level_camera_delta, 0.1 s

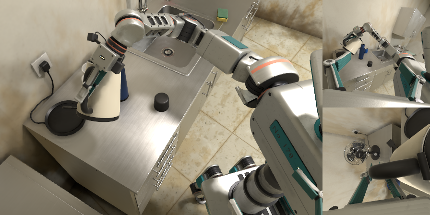R -234 638 455, -58 63 -52, 17 72 67, 22. L 223 502 138, -36 14 92, 93 -5 37, 144. Camera 990, 2 84 55, 100 -2 0

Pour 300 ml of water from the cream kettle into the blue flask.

R491484511500499501478 L501500499500500500500
